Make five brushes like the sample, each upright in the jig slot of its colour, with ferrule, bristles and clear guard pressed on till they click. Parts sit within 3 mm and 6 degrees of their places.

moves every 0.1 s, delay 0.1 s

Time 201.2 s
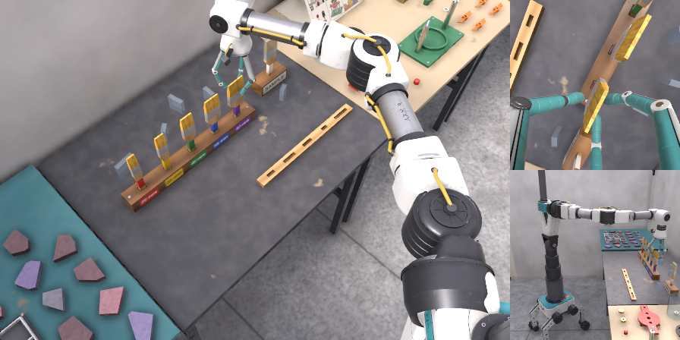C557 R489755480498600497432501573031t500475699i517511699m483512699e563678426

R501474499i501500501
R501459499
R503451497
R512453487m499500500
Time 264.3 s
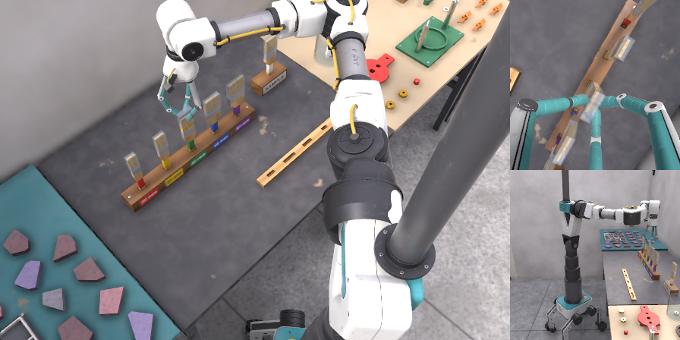C557 R455745447493600496429498570014t500482699i509507698m491507699e551677462

R501511499
R501508499
hold
hold
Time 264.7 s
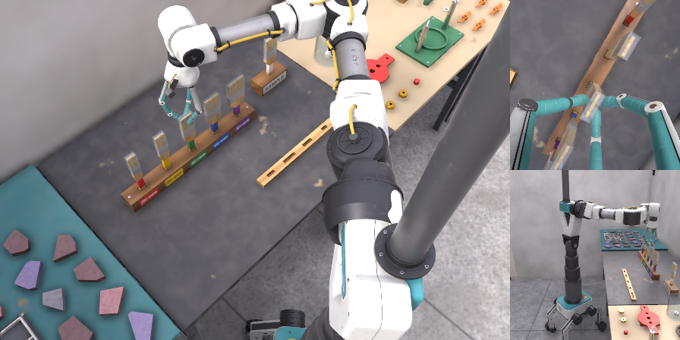C557 R455749447493600496429498570014t500482699i509507698m491507699e551677462

Rm503494498
hold
hold
R501500499t500512496i493492497m509491496
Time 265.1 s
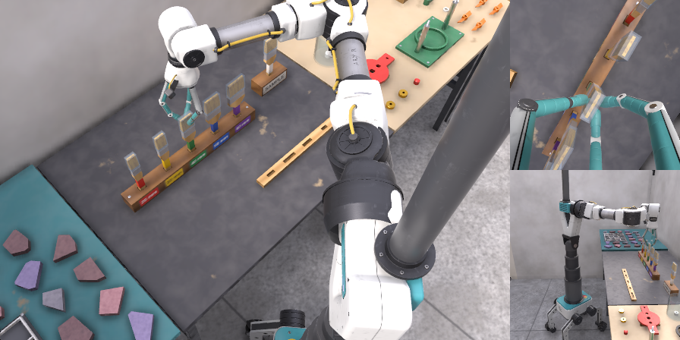C557 R455749447493600496429498570014t500482699i509507698m491506699e551677462

R501502498499500499500t500518494i485487493m517486492
R501503499t500521492i482486491m520484489
R501504498m518484490
R502505499i484486492m516485491
